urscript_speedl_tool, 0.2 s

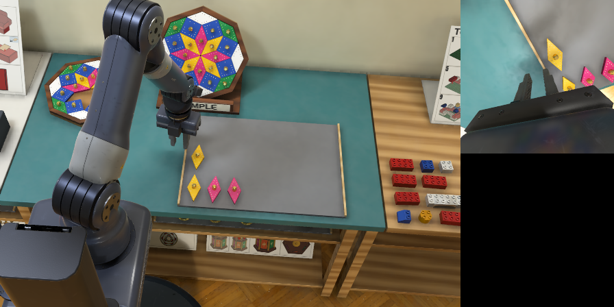R -98 1219 982, -1 100 0, 96 1 -27, 26. Base. Camera 1296, 3 79 61, 100 -4 0

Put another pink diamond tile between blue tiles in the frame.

speedl(in_tool([-0.082, 0.224, -0.007, -0.01, -0.03, 0.53]), a=5)
rq_move(195)
set_base([0.000, 0.000, 0.00])
